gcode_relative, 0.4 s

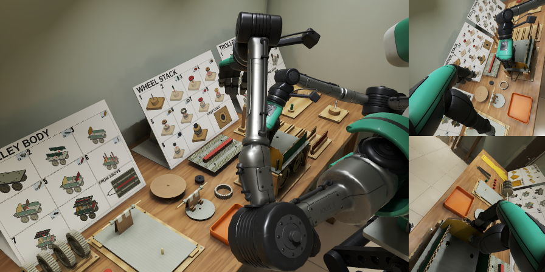R 424 115 148, -3 10 -99, -25 96 10, 2, tips 14 37 124, 24 54 126, 6 54 125, -10 42 59, -21 40 53. L 320 310 414, 0 0 -100, -87 50 0, 96, tips 15 12 123, 21 -106 124, 4 -106 125, -13 -107 122, -28 -104 102. Base. Camera -204 829 812, 66 -51 -55, -61 -79 1

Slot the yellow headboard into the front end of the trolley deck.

T1 G91 G1 X0.0 Y0.0 Z0.0 A0.0 B0.0 C0.0 S9.8
T1 M100 (thumb) 0.2 -5.0 0.2
T1 M100 (index) 0.2 5.6 -0.3
T1 M100 (middle) 0.1 6.1 0.1
T1 M100 (ring) 0.1 -0.1 1.1
